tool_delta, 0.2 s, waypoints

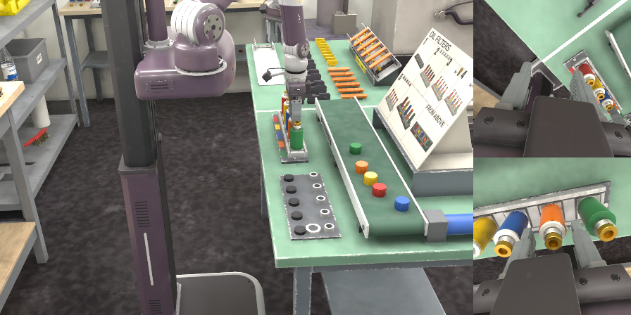R 158 717 1588, 0 100 -1, 3 -1 -100, 53. L 128 572 1936, 1 100 1, 67 0 -74, 57. Base. Camera 1683, -2 47 88, 100 4 0

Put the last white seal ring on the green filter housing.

R500501482500500500500 L500500500 B500500500
